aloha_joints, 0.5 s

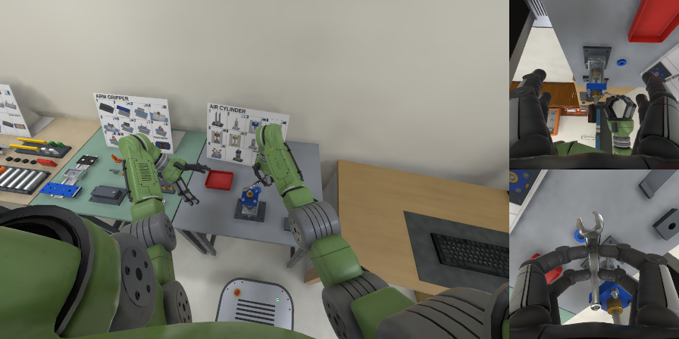R joints -25 15 55 27 140 121 -58, 551 32 145, -2 2 -100, -74 -67 0, 9, tips 18 -13 130, 18 12 131, -18 12 130, -18 -12 130. L joints 34 -12 80 31 142 165 -96, 449 281 201, 0 -65 -76, 100 0 0, 126, tips 18 74 147, 18 -74 147, -18 -74 147, -18 74 147. Torso joints 812. Base. Camera 107 12 829, 58 8 -81, 14 -99 0
[0.587, -0.211, 1.389, 0.550, 2.487, 2.875, -1.680, 1.00, 0.018, 0.074, 0.147, 0.018, -0.074, 0.147, -0.018, -0.074, 0.147, -0.018, 0.074, 0.147, -0.442, 0.270, 0.957, 0.474, 2.443, 2.107, -1.011, 0.07, 0.018, -0.013, 0.130, 0.018, 0.012, 0.131, -0.018, 0.012, 0.130, -0.018, -0.012, 0.130, 0.812, 0.000, 0.000, 0.000]

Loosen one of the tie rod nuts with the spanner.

[0.587, -0.210, 1.388, 0.549, 2.487, 2.875, -1.680, 1.00, 0.018, 0.074, 0.147, 0.018, -0.074, 0.147, -0.018, -0.074, 0.147, -0.018, 0.074, 0.147, -0.448, 0.326, 0.918, 0.438, 2.453, 2.089, -1.071, 0.00, 0.019, 0.004, 0.118, 0.018, -0.014, 0.109, -0.018, -0.014, 0.111, -0.018, 0.013, 0.112, 0.812, 0.000, 0.000, 0.000]
